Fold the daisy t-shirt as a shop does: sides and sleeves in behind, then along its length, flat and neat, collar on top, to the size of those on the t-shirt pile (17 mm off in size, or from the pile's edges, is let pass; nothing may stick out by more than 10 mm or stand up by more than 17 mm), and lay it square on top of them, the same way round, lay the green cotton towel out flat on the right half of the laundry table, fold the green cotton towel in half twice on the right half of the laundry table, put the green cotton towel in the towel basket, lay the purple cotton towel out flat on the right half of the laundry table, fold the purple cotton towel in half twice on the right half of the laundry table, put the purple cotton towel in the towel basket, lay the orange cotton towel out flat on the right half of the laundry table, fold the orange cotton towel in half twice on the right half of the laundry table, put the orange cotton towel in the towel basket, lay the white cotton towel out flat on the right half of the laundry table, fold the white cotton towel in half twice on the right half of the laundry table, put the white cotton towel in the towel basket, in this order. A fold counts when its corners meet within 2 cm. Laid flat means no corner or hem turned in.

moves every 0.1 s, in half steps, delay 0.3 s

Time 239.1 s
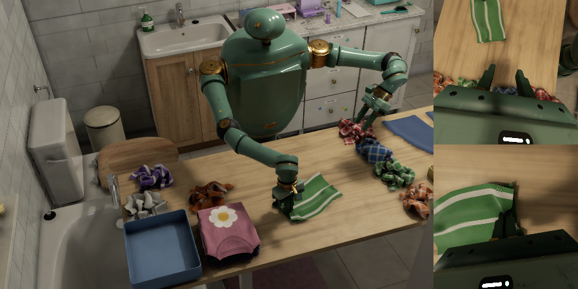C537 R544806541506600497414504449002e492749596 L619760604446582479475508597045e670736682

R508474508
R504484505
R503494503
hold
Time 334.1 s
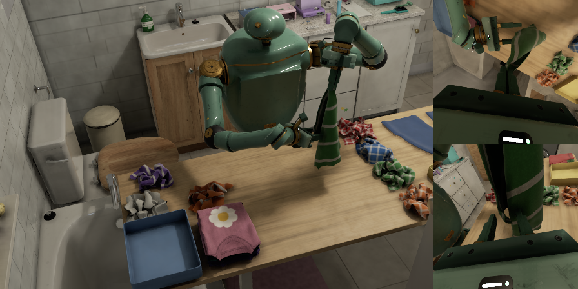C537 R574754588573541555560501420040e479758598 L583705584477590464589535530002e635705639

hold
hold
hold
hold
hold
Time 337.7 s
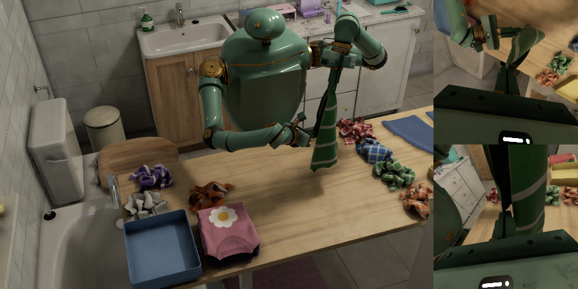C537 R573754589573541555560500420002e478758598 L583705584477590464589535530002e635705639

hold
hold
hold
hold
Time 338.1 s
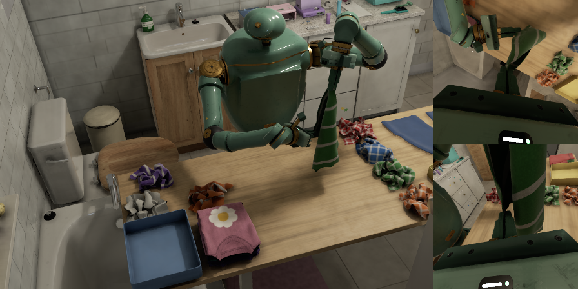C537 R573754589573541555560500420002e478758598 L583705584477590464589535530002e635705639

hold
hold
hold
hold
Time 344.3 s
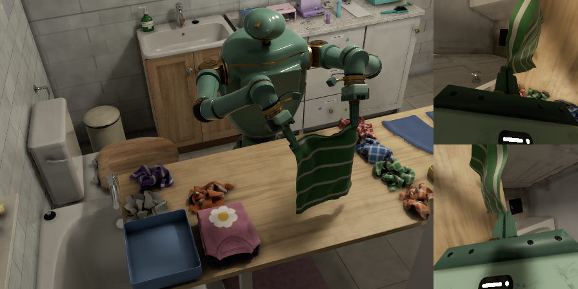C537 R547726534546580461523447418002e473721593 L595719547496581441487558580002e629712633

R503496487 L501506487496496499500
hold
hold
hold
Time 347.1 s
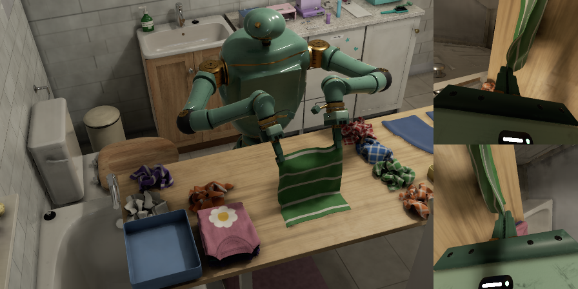C537 R537758556527580447520441422002e455737596 L589757569502580440479559578002e645733642

R487546543 L490550544
R489546543503502503500 L488552547504500501500
R489546543 L488550545
R488546545502500501500 L489550543504498499500
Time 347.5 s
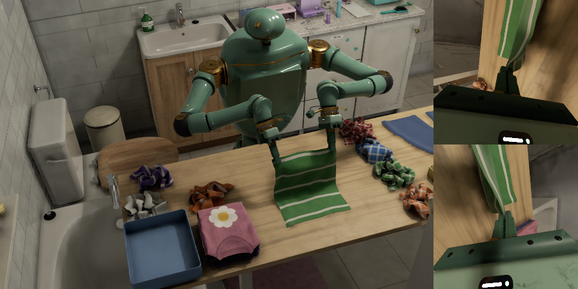C537 R535768566526581447521442421002e451741598 L587768579503581441479558579002e648737645

R487544543502500501500 L489546541
R487542541503502503500 L488542539
R488540539 L489540536504498499500
R491540536 L489540536
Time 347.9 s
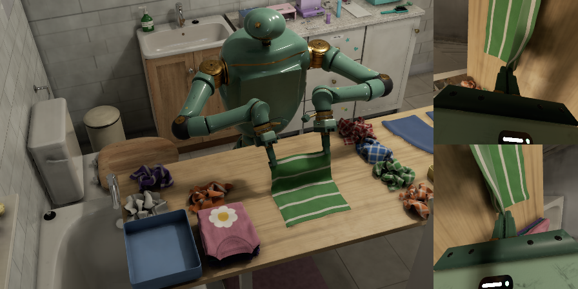C537 R533779575524582448521444420002e448746600 L585779588503582443479556580002e649743647

R491542536503500503500 L488540539504500499500
R491540536503502503500 L488540539504500499500
R491536536501502504500 L491538536504498499500
R489534536503502503500 L491534536504498499500
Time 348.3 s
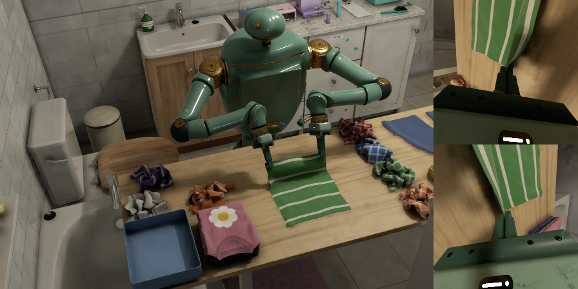C537 R530789584523583450521445419002e447752602 L582790597505583445479555581002e649749649

R491530534 L495528533504498499500
R492528529503500503500 L494524529504498499500
R491524527 L493522527504498499500
R491524527503500503500 L493522527504500499500
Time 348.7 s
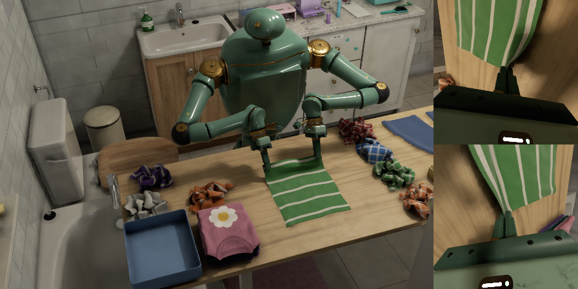C537 R529796591520585451521447418002e447755603 L581797604506585447478553582002e648752649

R494518522502502501500 L494516524504500499500
R495510518502502501500 L495510520
L497506513
R497502505
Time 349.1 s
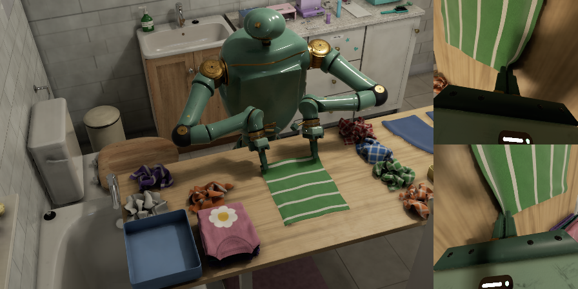C537 R527802597518586452522449417002e447759605 L579802610507586449478551583002e647755650

hold
R500500500
hold
R500498500
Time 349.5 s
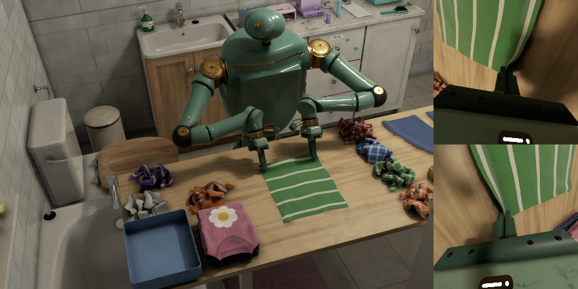C537 R526803599518586453522450416002e447760605 L579803612507586450478550584002e647757650

R500498500500500500530 L500500500502500499530
hold
hold
hold
hold
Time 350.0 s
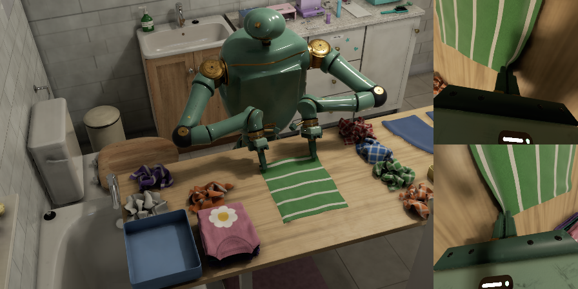C537 R526803599517586453522450416007e447760605 L579803612507586450479550584005e647756650

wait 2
R499500504 L499498504
R498500509502500501500 L498496509
R497498513 L497496511502500501500
R497496513502500501500 L497494513
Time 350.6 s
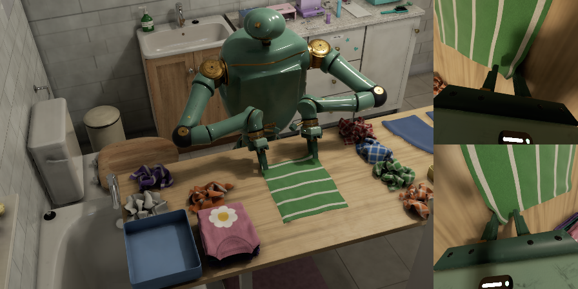C537 R526803599517586453522450416032e447760605 L579804612507587451478550584032e646756649

R498496515 L496494516502500501500
R498494515504500501500 L496494516502500501500
R496492516504500501500 L497492518504500501500
R494490514507500502500 L495490520507500502500
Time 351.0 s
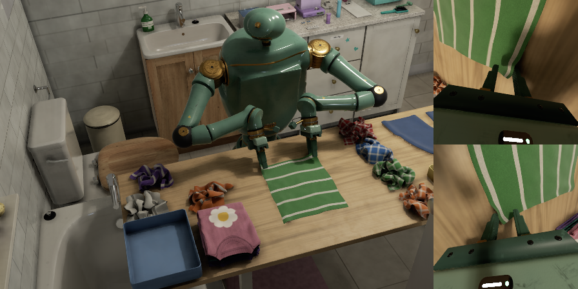C537 R526803601517587454522452415032e448760605 L578803615507587452478548585032e647756649

R494486516509500502500 L493488519509500502500
R495482518509500502500 L494486514509500502500
R497474513511500503500 L496476507513498503500
R499464502514500506500 L499464502518498503500
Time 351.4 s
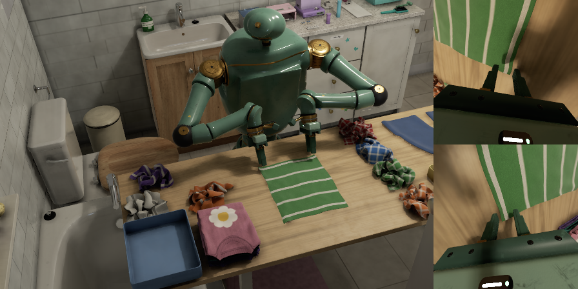C537 R525801604516589458523455413032e448758604 L577801619505589455478545587032e647754649

R500456494517500508500 L501456496519500503500
R503452487519502507500 L503452489517500501500
R509454473521502509500 L505454474519500503500
R516460454524500510500 L506462455524498504500
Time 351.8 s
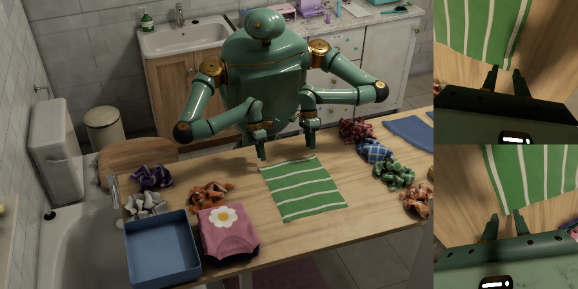C537 R524795606513593466524464410032e449753601 L577795620504594465476535591032e646749646

R522468438521500509500 L511470437524498504500
R524476429517500508500e528488490 L517476427519500503500e486492485
R525484425514500506500e535496490 L520482424517500501500e481498485
R524488423512500505500e537496490 L522486423515500500500e478498481
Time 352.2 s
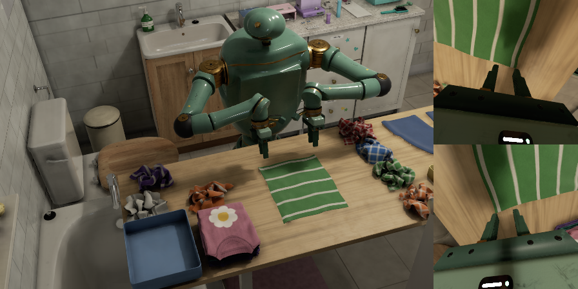C537 R527786598507598482525480405032e451742598 L578786612502598480475520595032e646739643

R519492433509502504500e535496490 L519490434511500501500
R513496449505502503500e529500494 L515494450506500500500
R508498471502500501500 L511496472
hold
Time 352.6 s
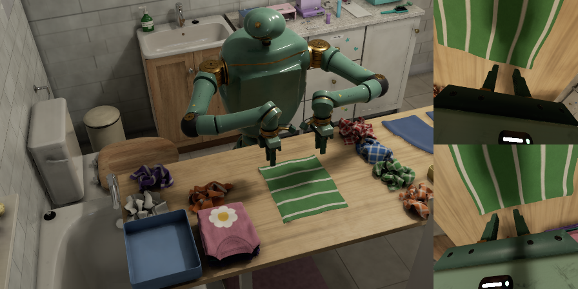C537 R532783582502600493526493404032e458740596 L582783596501600493475507597032e642738640

hold
R500512492498500501518 L504512491500500500518
R501524481500500500500 L509524479
R505534474502500501500 L512536470502500501500
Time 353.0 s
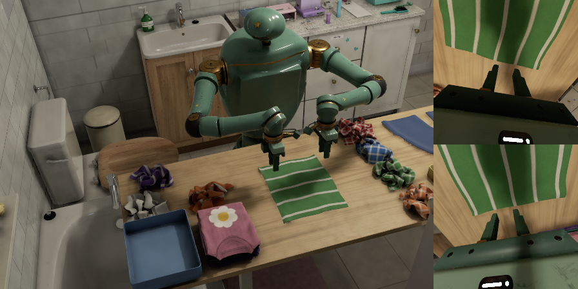C537 R533783577501600496525496403032e463740595 L584782591501600495475505597032e639737638

R508540469502500501500 L514542463502500501500
R508546469504500501500 L513548463504500501500
R504550470 L512552468
R505550480502500501500 L507550479502500499500
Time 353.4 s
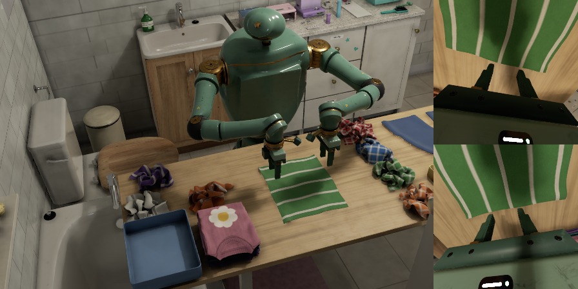C537 R534788572500600497526497403050e464743595 L586788586500600497475503597050e638741637

R504544491 L504542491502500501500
R501538498500500500500 L501536498
R499532498 L501532502
R498524501 L501526502
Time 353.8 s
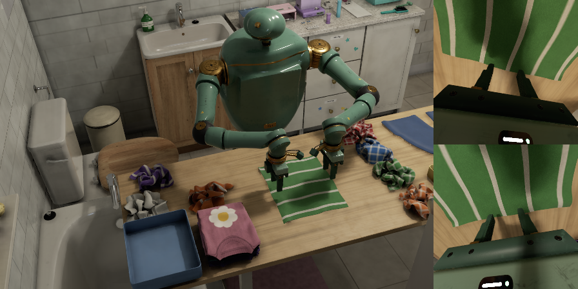C537 R535799567499600500525500403050e469750596 L588799580500600500475500597050e634748636

R498516501 L500516500
R498510501 L498510501
R500508500 L498508501
L500506500
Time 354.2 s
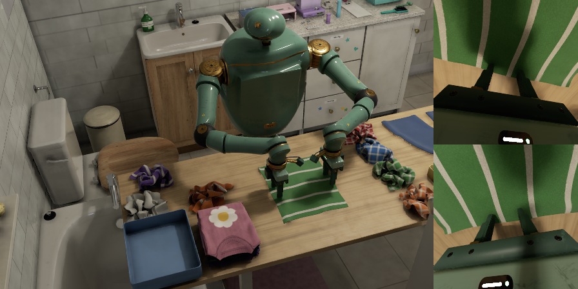C537 R535805567499600500525500403050e469754597 L588805579499600501475499597050e632752637

R500502500 L501504502
R498504501
hold
L500502500
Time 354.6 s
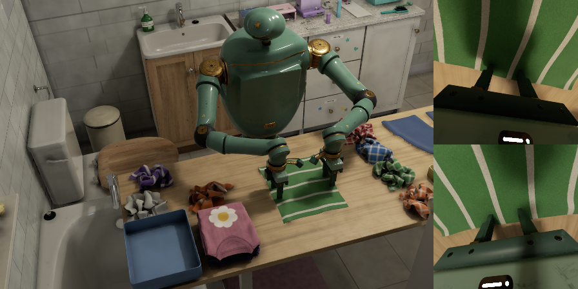C537 R535807566500600500525500403050e469755597 L588807579499600500475500597050e632753637

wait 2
R499498502 L501496502
R499494502 L499492502
R499492504 L499490504
R500494506 L498494507
R499500504 L498500507
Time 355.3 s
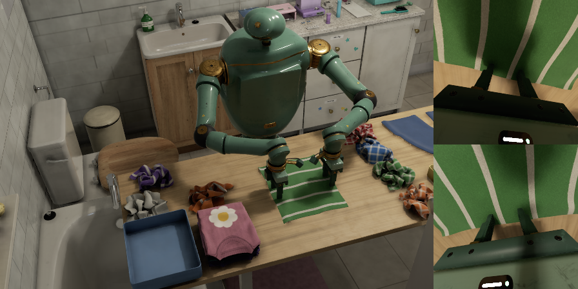C537 R535807567499600500525500403050e469755597 L588807580499600500475500597050e632753637

R499504502 L498504507
R498506501 L497506505
R498506501 L499506502
hold
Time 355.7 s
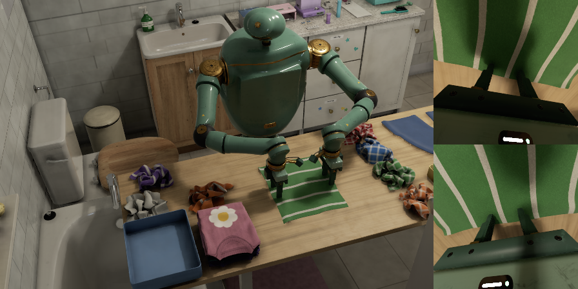C537 R535806567499600500525500403050e469755597 L587806581499600500475500597050e633753637

hold
R498504501500500500497 L498502501500500500497
hold
R498504501500500500497 L499500502500500500497
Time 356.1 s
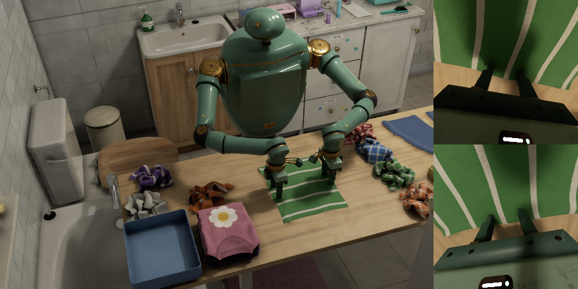C537 R534807567500600500525500403050e469755598 L587807581500600500475500597050e633754637

hold
R500504500500500500497 L500502500500500500497
hold
R499504502500500500497 L500500500500500500497
